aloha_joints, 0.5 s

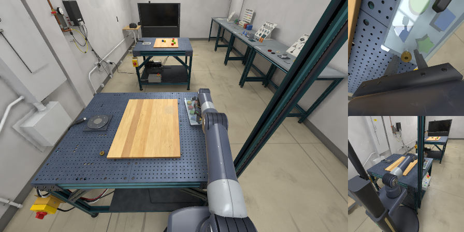R joints 3 85 11 0 83 125, 752 -39 69, 0 0 -100, 79 -62 1, 44. Torso joints 565. Base. Head 0 43. Camera 25 153 776, 73 0 -68, 0 -100 0
[0.055, 1.486, 0.197, -0.004, 1.454, 2.179, 0.40, 0.565, 0.000, 0.000, 0.000, 0.001, 0.750]

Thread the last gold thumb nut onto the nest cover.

[0.018, 1.322, 0.387, -0.003, 1.426, 2.014, 0.47, 0.565, 0.000, 0.000, 0.000, 0.001, 0.750]
